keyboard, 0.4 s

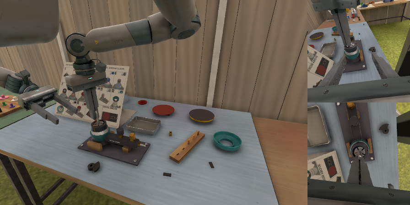R -236 302 550, 1 100 0, -65 1 -76, 2. L -351 301 553, 84 40 -36, -39 -1 -92, 78. Base. Camera 431, -1 42 91, 100 2 0

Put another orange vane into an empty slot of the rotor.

R> f3 s1
